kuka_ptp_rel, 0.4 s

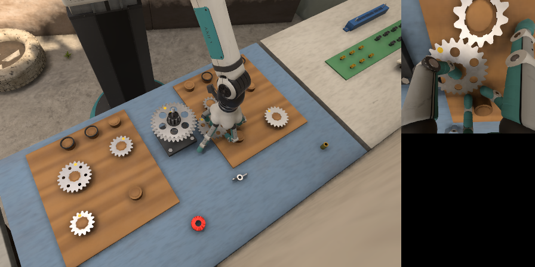R joints -28 62 86 0 32 -18, 571 272 0, 0 0 -100, 69 72 0, 48, tips 0 -32 132, 111 -36 131, 19 26 133, -19 26 133, -111 -36 131. Torso joints 805. Base. Camera 942 21 770, -43 20 -88, 33 94 5

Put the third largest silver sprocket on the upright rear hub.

GRIP(29.9)
SET_thumb({thumb_x 0.0, thumb_y 8.7, thumb_z 0.1})
SET_middle({middle_x -6.4, middle_y -8.6, middle_z -0.1})
SET_ring({ring_x 5.8, ring_y -8.1, ring_z 0.0})
